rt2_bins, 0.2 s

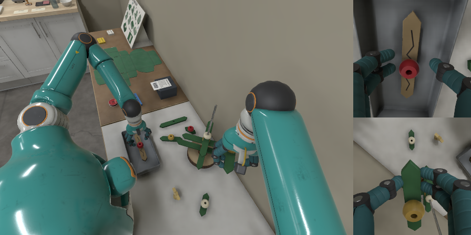R 420 -161 1202, -2 2 -100, -64 76 3, 20, tips 0 -20 145, 12 18 146, -12 17 146. L 287 231 885, -1 0 -100, 99 -12 -1, 48, tips 0 34 146, 12 -32 146, -12 -32 147. Base. Camera 181 -255 1646, 35 52 -78, 85 -53 2

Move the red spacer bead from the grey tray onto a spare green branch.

0 128 128 128 128 128 128 244 128 128 128 128 128 128 128 128 128 126 119 123 128 128 128 179 128 121 128 128 134 128 128 136 128 128 128 128
